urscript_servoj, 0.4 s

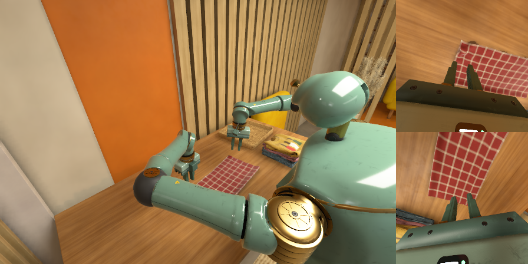R joints 106 38 -94 101 -118 99 -98, 529 -153 906, 4 9 -100, 76 64 8, 24. L joints 109 33 -102 94 -115 97 37, 546 156 882, 0 0 -100, 12 -99 0, 24. Torso joints 230. Base. Camera 38 506 1477, 67 -55 -50, -66 -74 -6
servoj([1.8466, 0.6711, -1.6358, 1.7626, -2.0578, 1.7251, -1.7103]) # right
rq_move(200) # right
servoj([1.8980, 0.5739, -1.7843, 1.6323, -2.0103, 1.6916, 0.6474]) # left
rq_move(199) # left
set_torso([0.230])
set_base([0.000, 0.000, 0.0000])

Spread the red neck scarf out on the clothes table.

servoj([1.8554, 0.6241, -1.6520, 1.9215, -2.1110, 1.7279, -1.6312]) # right
rq_move(191) # right
servoj([1.8837, 0.5725, -1.7840, 1.6061, -1.9952, 1.6847, 0.6138]) # left
rq_move(190) # left
set_base([0.000, 0.000, 0.0001])
